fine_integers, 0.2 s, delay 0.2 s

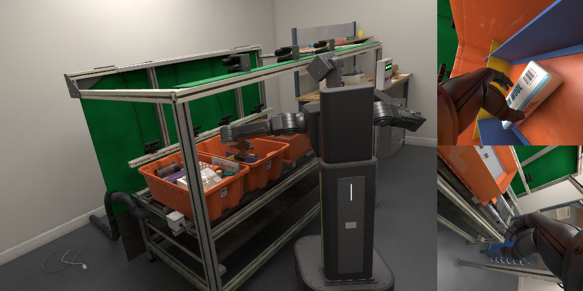R 559 -287 235, 27 -28 -92, 79 61 4, 18, tips 13 24 104, 20 55 105, 5 55 105, -9 34 56, -18 33 50. L 454 501 0, -5 39 -92, -99 -15 -1, 54, tips 13 -5 104, 20 -71 105, 5 -71 105, -8 -34 48, -19 -34 44. Base. Camera -1286 403 745, 94 11 -32, 7 -99 -14
55860,-28736,23527,12372,24690,-1903,1830,1289,2396,10439,1976,5483,10539,506,5488,10498,-869,3359,5558,-1818,3294,4984,45364,50125,-38,-21616,18459,4254,5362,1256,-480,10436,2009,-7106,10528,532,-7097,10531,-806,-3395,4767,-1851,-3403,4378,0,0,0

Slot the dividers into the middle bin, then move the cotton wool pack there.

55845,-28733,23533,12375,24694,-1892,1839,1288,2361,10454,1974,5485,10538,504,5490,10496,-874,3352,5560,-1758,3308,4934,44992,49961,10554,-21627,18464,4270,6970,1254,242,10436,2011,-8056,10529,532,-8030,10531,-805,-3393,5383,-1755,-3299,4792,0,7,-3
